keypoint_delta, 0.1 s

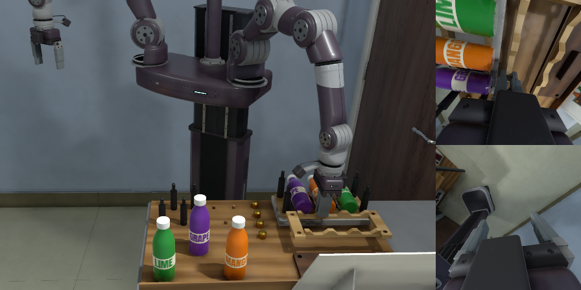R -585 435 1492, 0 100 0, -89 0 46, 94. L 311 667 966, 0 100 0, 6 0 -100, 11. Base. Camera 752, 2 44 90, 100 -4 0

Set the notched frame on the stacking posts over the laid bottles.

R500500501500500499500500499 L499453509499500511501500489 B500500500
